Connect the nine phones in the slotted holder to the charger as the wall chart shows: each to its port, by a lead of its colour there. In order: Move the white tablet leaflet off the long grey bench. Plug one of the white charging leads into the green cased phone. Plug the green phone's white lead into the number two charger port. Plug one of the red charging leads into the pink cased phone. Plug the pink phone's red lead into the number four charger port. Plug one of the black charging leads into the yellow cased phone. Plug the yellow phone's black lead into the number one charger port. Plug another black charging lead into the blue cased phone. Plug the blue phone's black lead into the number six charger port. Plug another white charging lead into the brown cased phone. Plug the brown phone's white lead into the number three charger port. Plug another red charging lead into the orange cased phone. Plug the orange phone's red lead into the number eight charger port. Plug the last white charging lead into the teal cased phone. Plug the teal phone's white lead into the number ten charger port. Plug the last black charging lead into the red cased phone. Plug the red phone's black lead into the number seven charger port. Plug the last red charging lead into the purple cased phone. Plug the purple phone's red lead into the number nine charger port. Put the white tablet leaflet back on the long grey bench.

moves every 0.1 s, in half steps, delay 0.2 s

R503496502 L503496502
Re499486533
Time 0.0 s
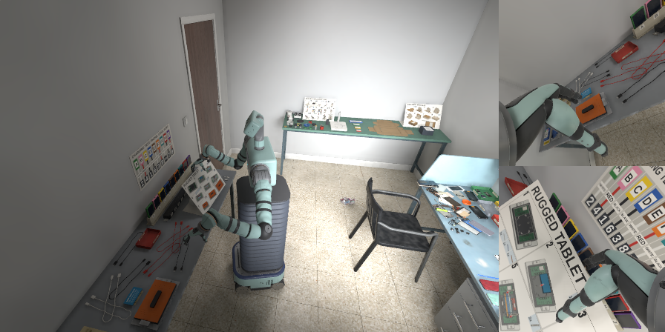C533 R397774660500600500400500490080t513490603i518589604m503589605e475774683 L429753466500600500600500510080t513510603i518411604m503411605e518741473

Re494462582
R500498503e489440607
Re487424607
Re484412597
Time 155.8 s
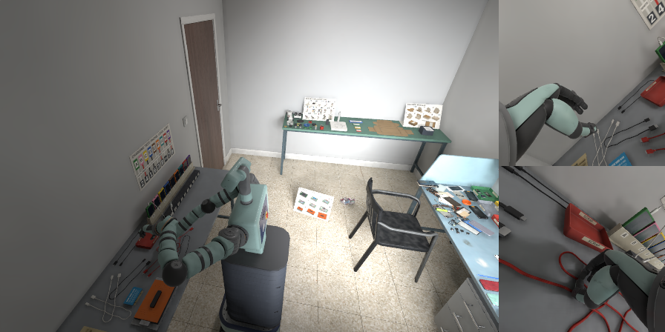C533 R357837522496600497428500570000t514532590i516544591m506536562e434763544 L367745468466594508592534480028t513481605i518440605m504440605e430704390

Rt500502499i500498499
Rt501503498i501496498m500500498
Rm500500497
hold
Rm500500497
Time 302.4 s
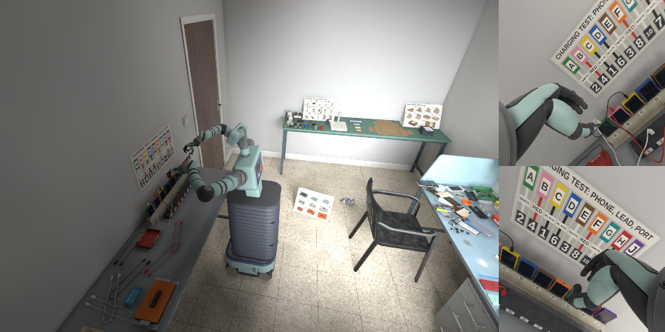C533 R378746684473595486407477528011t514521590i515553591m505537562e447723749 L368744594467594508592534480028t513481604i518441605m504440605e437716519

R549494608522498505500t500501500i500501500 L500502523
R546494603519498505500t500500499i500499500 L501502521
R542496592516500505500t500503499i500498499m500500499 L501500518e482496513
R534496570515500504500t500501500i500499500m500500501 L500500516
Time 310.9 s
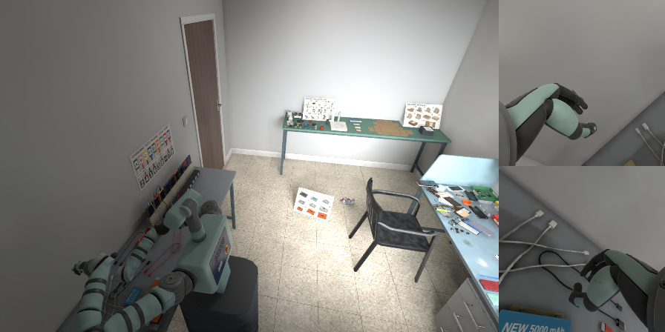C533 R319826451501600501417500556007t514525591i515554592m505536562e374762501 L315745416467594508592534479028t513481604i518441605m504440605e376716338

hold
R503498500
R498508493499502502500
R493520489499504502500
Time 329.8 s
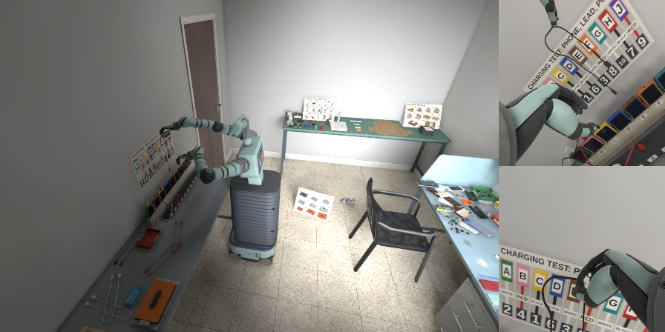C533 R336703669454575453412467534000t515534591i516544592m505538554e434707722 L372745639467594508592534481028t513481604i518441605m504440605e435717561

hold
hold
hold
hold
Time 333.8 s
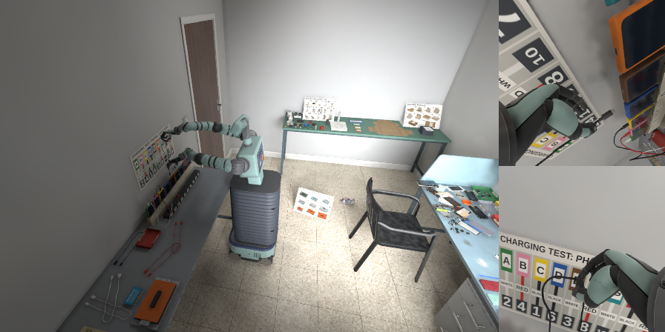C533 R336712669454575453412467534000t515534591i516544592m505538554e431711729 L337778670484531406599500483028t513481604i518441605m504440605e407741648

L498516470
L501506480
hold
hold
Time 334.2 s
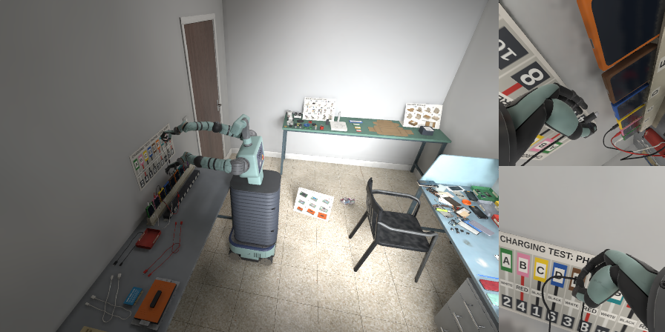C533 R336712669454575453412467534000t515534591i516544592m505538554e431711729 L336784663486531406599500486028t513481604i518441605m504440605e406744644

hold
hold
L507496501t500498500i500501500m500502500
L509496502t500499500i499500500m500501500
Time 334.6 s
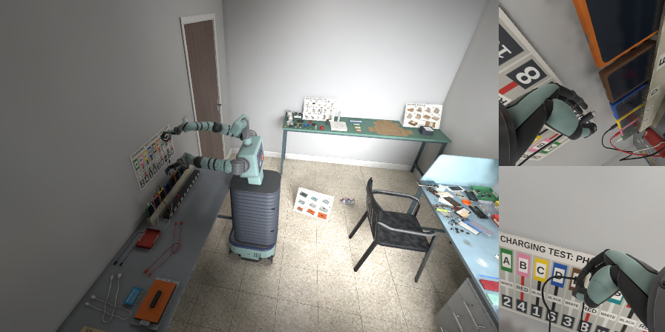C533 R336712669454575453412467534000t515534591i516544592m505538554e431711729 L336784663486531406599500486028t513481604i518441605m504440605e406744644

Lt500493499i500504500m500502500
L506496502t500498500i500503500m500502500
L506496502t500496500
Lt500501501m500502500
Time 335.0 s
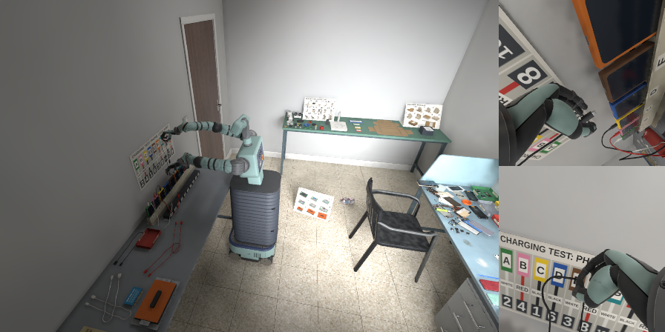C533 R336712669454575453412467534000t515534591i516544592m505538554e431711729 L336784664486531406599500485022t513477604i518443605m504442605e406744644

Lt500497500i500504500m500505500
Lt500497500
Lt500496500m500505500
Lt500497500i500504500m500505500
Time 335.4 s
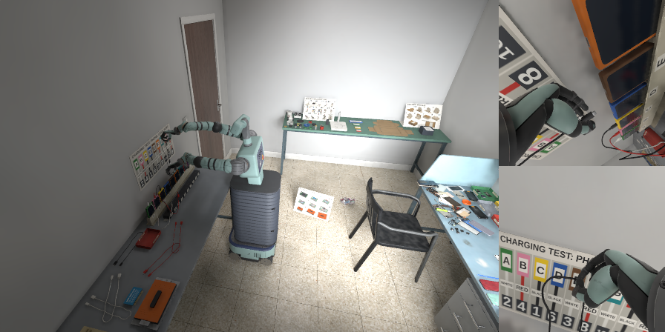C533 R336712669454575453412467534000t515534591i516544592m505538554e431711729 L336784664486531406599500485019t513476604i518445605m504445605e406744644

Lt500497500m500505500
Lt499497500i500504500m500505500
Lt499496500i500504500m500505500
Lt500496500i500504500m500505500
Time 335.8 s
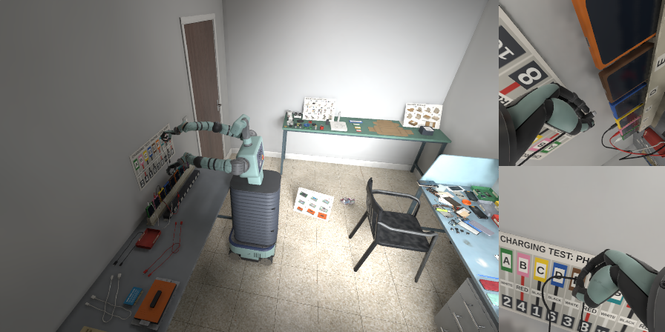C533 R336712669454575453412467534000t515534591i516544592m505538554e431711729 L336784664486531406599500485008t513472604i518450605m504452605e406744644

Lt500501500i500504500m500501500
Lt500497499i500501499m500502499
Lt501489497i499505498m500504498
Lt502482493i499508496m500506497
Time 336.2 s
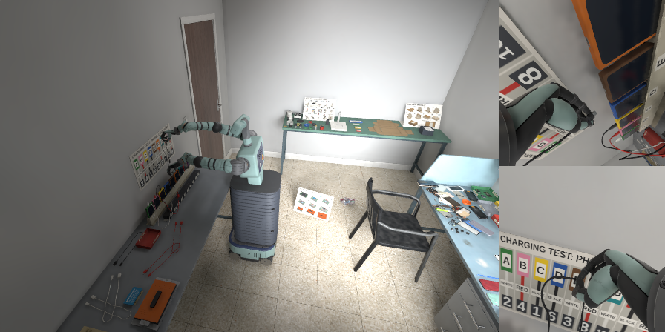C533 R336712669454575453412467534000t515534591i516544592m505538554e431711729 L336784664486531406599500486004t513471605i518453605m504455606e406744644

Lt502481492i499510495m500507496
Lt501483493i500511495
Lt500493498i500505499m501503499
Lt500501500i500500501m501500500
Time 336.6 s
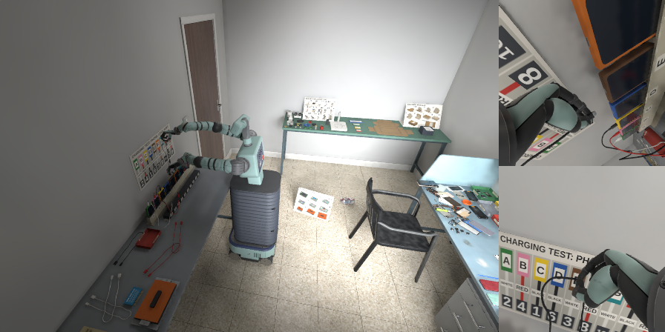C533 R336712669454575453412467534000t515534591i516544592m505538554e431711729 L336784664486531406599500486000t513467604i517454604m503455605e406744644

Lt500502500i499499500m500499500
Lt500502500i500498500m500498500
Lt500502500i500497500m500498500
Lt500503500i500496500m500497500
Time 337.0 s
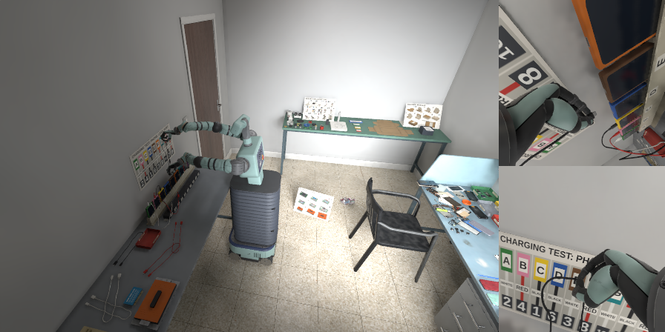C533 R336712669454575453412467534000t515534591i516544592m505538554e431711729 L336784664486531406599500486004t513470604i517453605m503454606e406744644

Lt500509500i500491500m500489499
Lt500509500i500491500m500488499
Lm500491500
hold
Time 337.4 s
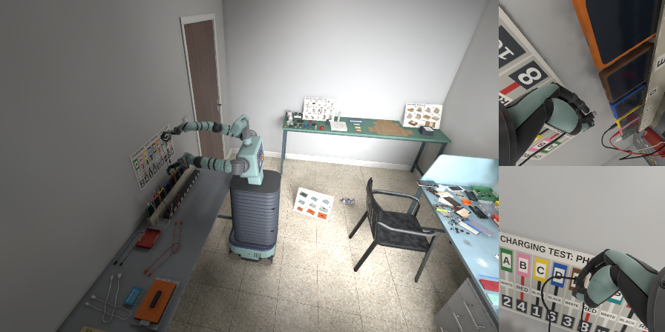C533 R336712669454575453412467534000t515534591i516544592m505538554e431711729 L336784664486531406599500486017t513476604i517446605m503447605e406744644

hold
Li500499500
hold
hold
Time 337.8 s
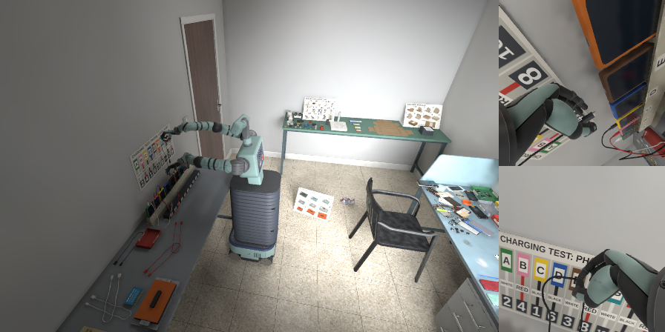C533 R336712669454575453412467534000t515534591i516544592m505538554e431711729 L336784664486531406599500486027t513480604i517441605m503441605e406744644

hold
hold
hold
L505494497t500498500i500502500m500503500
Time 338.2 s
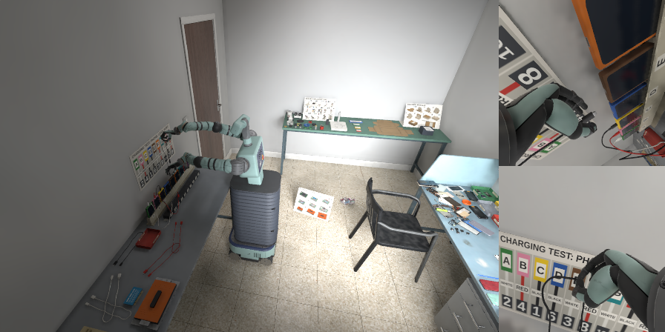C533 R336712669454575453412467534000t515534591i516544592m505538554e431711729 L336784664486531406599500486027t513481604i517440605m503441605e406744644

L505494494m500501500
L505496494t500492499i500506499m500503499
Lt499497500i500504500m500505500
Lt500497500i500504500
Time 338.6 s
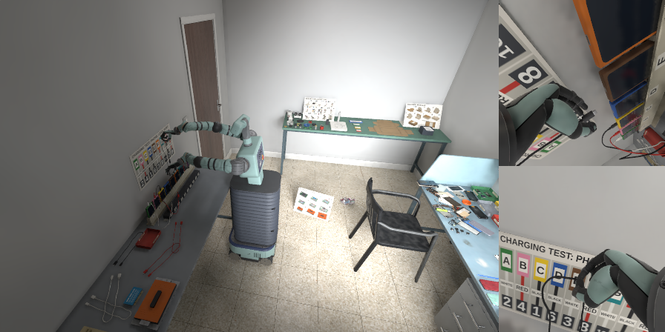C533 R336712669454575453412467534000t515534591i516544592m505538554e431711729 L336784663486531406599500485024t513479604i517442605m503442605e405743643

Lt500498500i500504500m500505500
Lt500497501i500505500m500505500
Li500504500m500505500
Lt500496500i500504500m500505500
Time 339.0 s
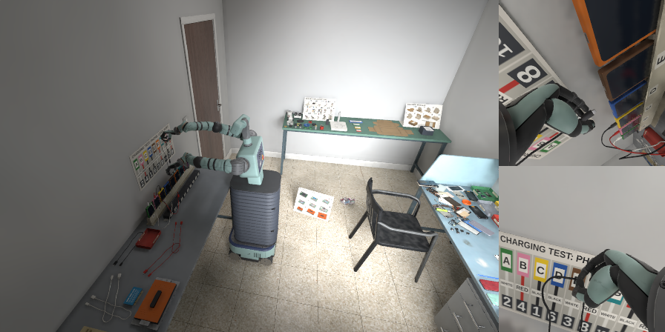C533 R336712669454575453412467534000t515534591i516544592m505538554e431711729 L337784663486531406599500486014t513474604i517448605m503448605e405743643

Lt500494500i500505500m500506500
Lt500494500i500505500m500506500
Lt500498500i500505500
Lt500493497i500504498m501502498
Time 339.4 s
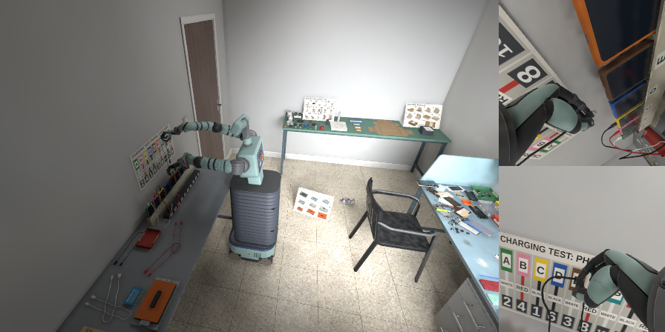C533 R336712669454575453412467534000t515534591i516544592m505538554e431711729 L337784663486531406599500486004t513470605i517453606m503454606e405743643

Lt501486494i500507496m501503497
Lt502479491i499511494m501505496
Li499511495m500506497
Lt501482493m500507497
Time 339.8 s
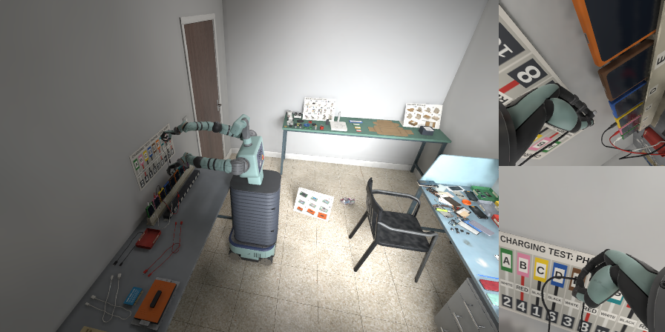C533 R336712669454575453412467534000t515534591i516544592m505538554e431711729 L337784663486531406599500486002t513469604i518454605m504455605e405743643

hold
hold
R513508487498496496500 L502496494
R525520471495492491500 L499496489
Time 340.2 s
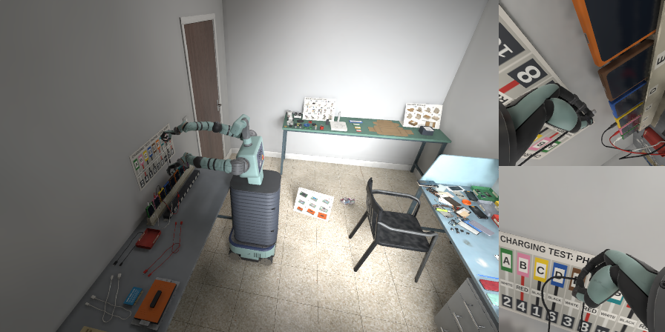C533 R336712669454575453412467534000t515534591i516544592m505538554e431711729 L337784663486531406599500486001t513468604i518454605m503455605e405743643

R539532451491488485500 L495496481500502500500
R549544435491482480500 L493494474500504500500e493492479
R555552424489478476500 L492494468500504500500e493488477
R558554421487478474500 L492496468500504500500e495490478
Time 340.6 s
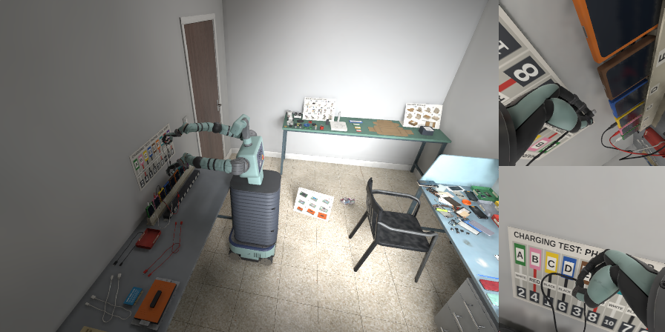C533 R342719661464576446407476529000t515534591i516544592m505538554e430714728 L335784660485531406599500484001t513469604i518454605m503455605e404742640

R558556421486478476500 L491496470e496494479
R558556421487478477500 L491494470500502497500e496498476
R553552427489480476500 L492496471500504497500e494498475
R548548433489482478500 L493498474
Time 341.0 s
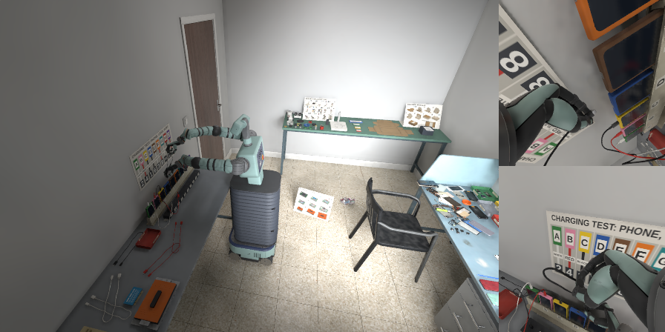C533 R353730644485575436402494516000t515534591i516544591m505538554e429719725 L333784654483531406598500482001t513468604i518454605m503455605e403740635

R539544451491486485500 L495508481500502500500
R526536470495490491500 L497518488
R514528488 L502528497
R506522499 L504530501
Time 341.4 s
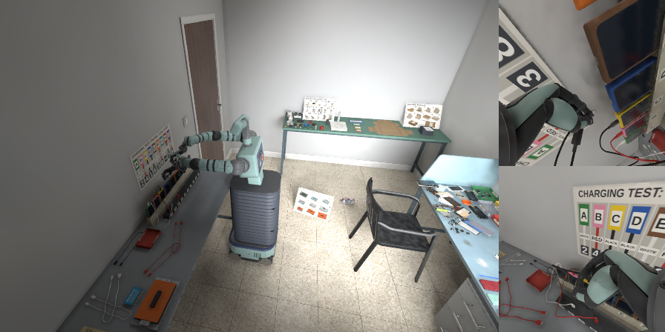C533 R364743628506570429401511502000t515534591i516544591m505538554e429727717 L330785648481531407598499480001t513468604i518454605m503455605e402740630

R505512504 L504518501
hold
hold
hold
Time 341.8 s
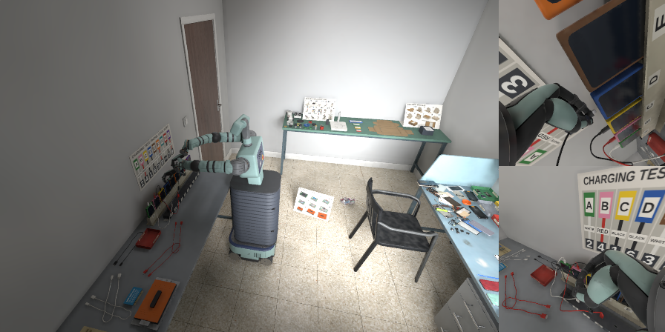C533 R365747627508570429401512501000t515534591i516544591m505538554e428729718 L330791647481531407598499480001t513468604i518454605m503455605e402743631

hold
hold
R500496503 L502496504
hold
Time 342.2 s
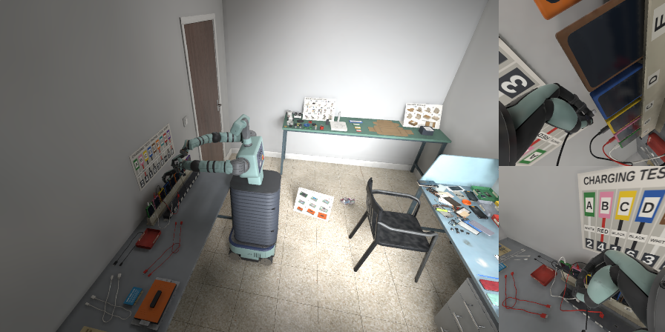C533 R365747627508570429401512501000t515534591i516544591m505538554e428729718 L330791647481531407598499480001t513468604i518454605m503455605e402743631

hold
hold
L504496501500500503500t502479491i499513494m501508496
L507500501502500504500t504471485i499519491m501511494
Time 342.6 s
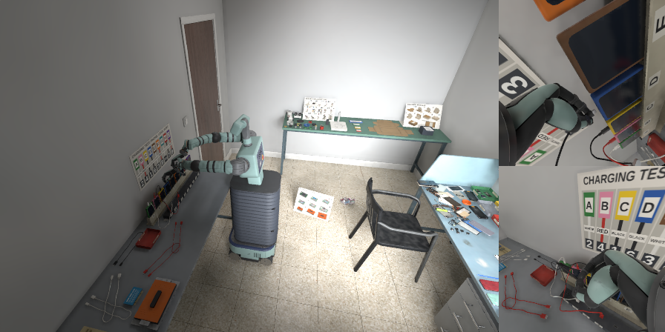C533 R365747627508570429401512501000t515534591i516544591m505538554e428729718 L330791648481531407598499480001t513468604i518454605m503455605e403744631

R503496502 L507504501t504470484i499520490m501512493
L504504501500500503500
L503504500499500504500i499520489
L503504500501500506500
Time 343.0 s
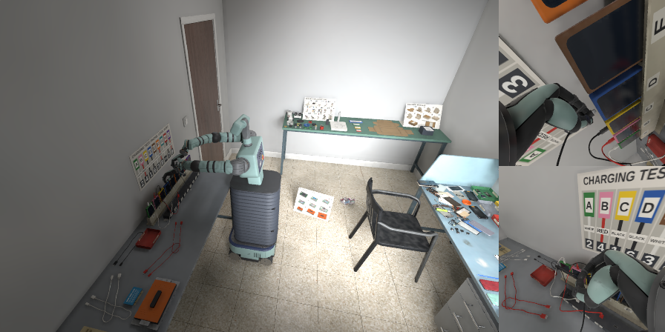C533 R365747627508570429401512501000t515534591i516544591m505538554e428729717 L330792648481532407598501480000t514468604i517454605m502456605e403744631

L506506499502500507500
L506508499
L503508500500500503500
hold
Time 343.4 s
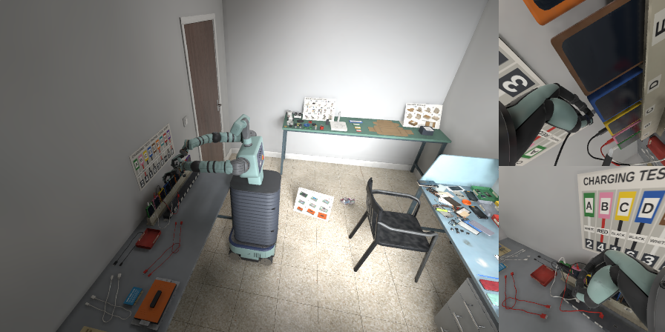C533 R365747627508570429401512501000t515534591i516544591m505538554e428729717 L330793648479531407598505480000t513468604i518455605m501457605e403746631

hold
L503502500501500498500
hold
L501502498500500497500
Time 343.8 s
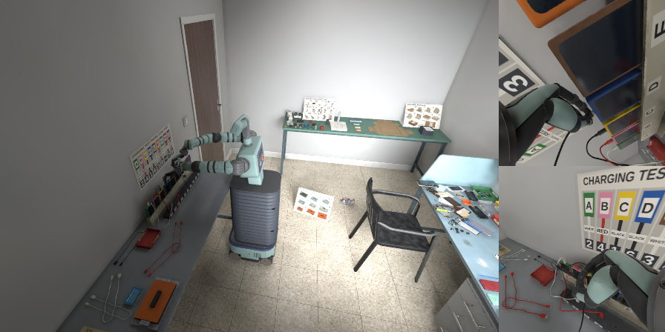C533 R365747628508570429401512501000t515534591i516544591m505538554e428729717 L330793648479531407598507480000t512468604i518455605m501456605e403746631

L500502500499500494500t504469483
L500504500499500494500
L501508498
L501510498
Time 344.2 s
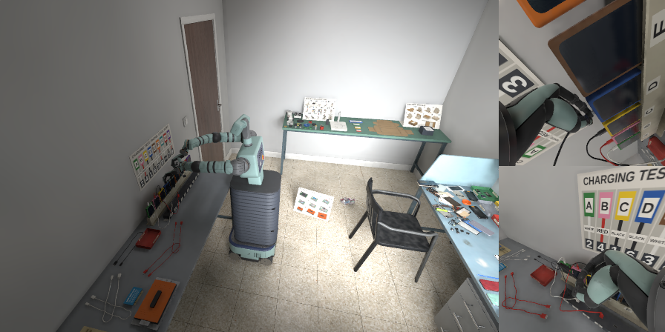C533 R365747628508570429401512501000t515534591i516544591m505538554e428729717 L330793648480531407598504480000t512468604i518455605m501456605e403746632

L502512497
L502512497
hold
hold
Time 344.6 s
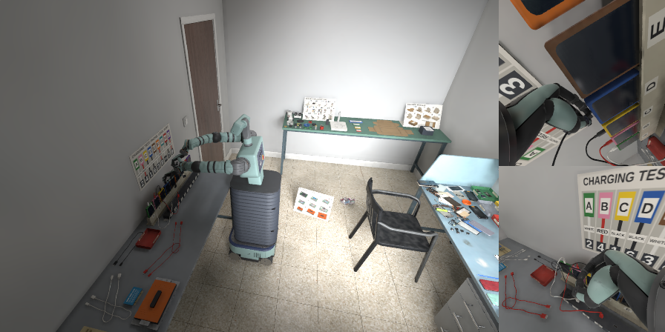C533 R365747628508570429401512501000t515534591i516544591m505538554e428729717 L330794648480530407598503480000t510468604i518456604m501455605e403747632

L503502500t506473486i498516492
L502496501t503488496i499507497m502505498
L500494500t499500500i500499500m500499500
L503494502t499501500i500499500
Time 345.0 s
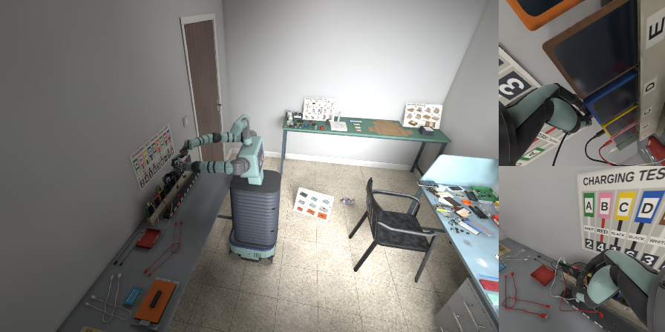C533 R365747628508570429401512501000t515534591i516544591m505538554e428729717 L330794648480531407598503480001t511469604i518456604m501455605e403747632

L509488515t499501500i500498500m499498500
L513480526t500501500i500498500m499498500
L526474528t500503500i500496500m499495500e503482515
L544474525501500498500t501509500i500490501m501490500e500476500
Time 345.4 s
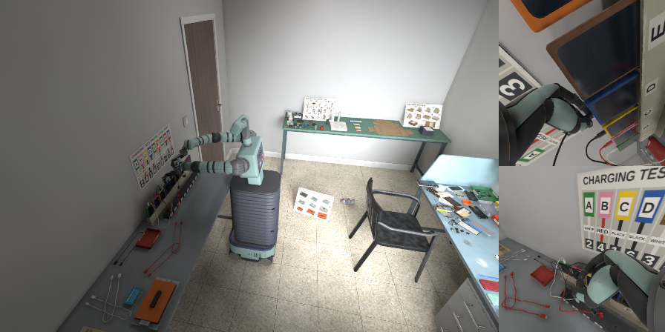C533 R364747627508570429401512501000t515534591i516544591m505538554e428729718 L330793650480531407598503480005t510471605i518453605m500453605e403746633

L566472517504500495500t502510500i500489501m502489500e496472476
L587472506507500495500t502507500i500492500e495464458
L602472487507500495500m502496500e496456451
L608474471507500495500m502499500e500448452
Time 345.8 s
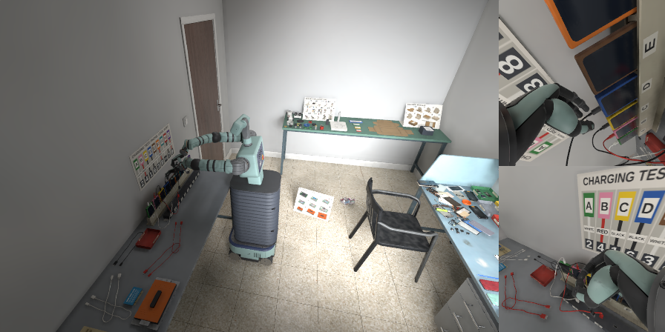C533 R365747628508570429401512501000t515534591i516544591m505538554e428729718 L341788654479534408598502479024t512479605i518443606m501442605e402738628

L598482460505498497500
L585490455504496498500
L563494463504496498500e508456483
L540496476e508460496
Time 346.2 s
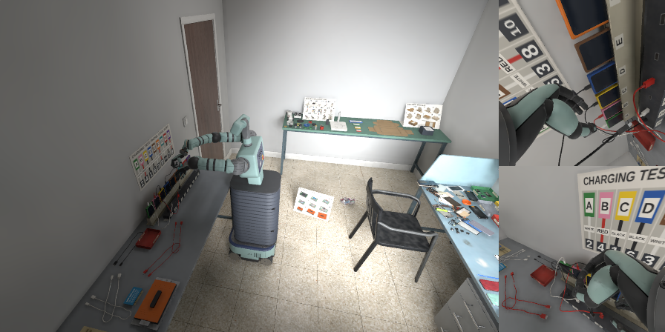C533 R365747627508570429401512501000t515534591i516544591m505538554e428729717 L362784647478539411597501477028t512481605i518441605m503440605e403726617

L520496488501496498500
hold
L504498501
hold
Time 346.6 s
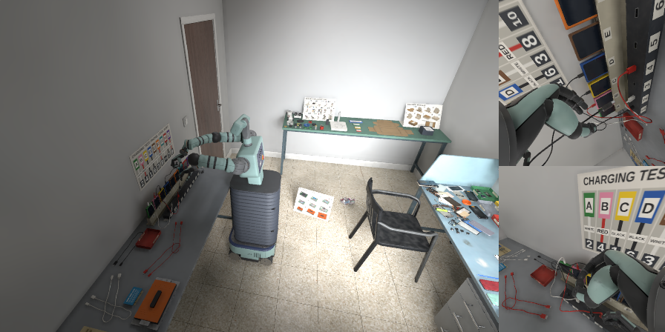C533 R365747627508570429401512501000t515533591i516544591m505538554e428729717 L369784642479541411597501478028t512481605i518441605m503440605e404720617

hold
hold
hold
L502500501500502500500
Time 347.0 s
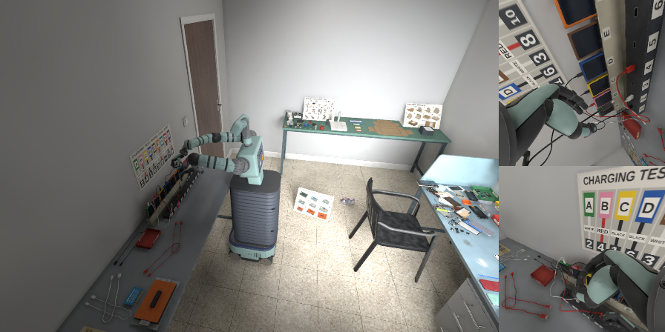C533 R365747627508570429401512501000t515534591i516544591m505538554e428729717 L370784642480541411598500478028t512481605i518441605m503440605e404720617

L497514495500512500500
L490530487500524500500
L483538479500530500500
L481540472500528500500
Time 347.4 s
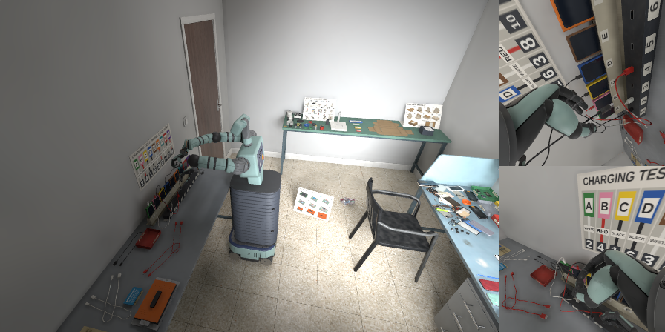C533 R365747628508570429401512501000t515533591i516544591m505538554e428729717 L368788641472541413595500470028t512481605i518441605m503440605e404725612

L484532469499518502500
L486520473
L493508487
hold
